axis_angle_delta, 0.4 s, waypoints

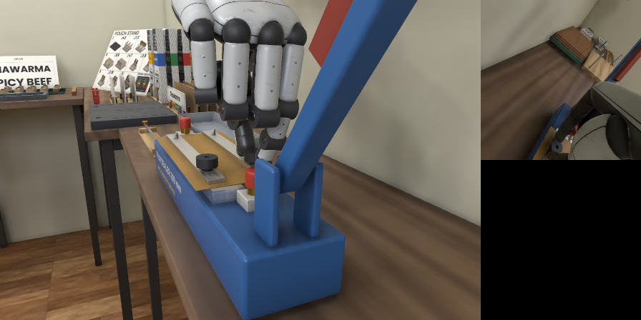R 571 -165 102, 0 0 -100, 9 -100 0, 6, tips 21 47 177, 22 86 178, 9 62 103, -14 57 91, -30 56 82. Base. Camera 411 -507 205, 37 88 -31, 92 -39 0

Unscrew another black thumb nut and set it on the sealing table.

position: 0.0 0.0 0.0; rotation: 0.00 0.01 1.00 10.3; gripper: 0.0; thumb: 0.1 1.0 -0.3; index: 0.2 -1.1 -0.3; middle: 0.0 -0.1 -0.6; ring: 0.0 0.1 -0.6; little: 0.0 0.2 -0.6
base: 0.0 0.0 0.0
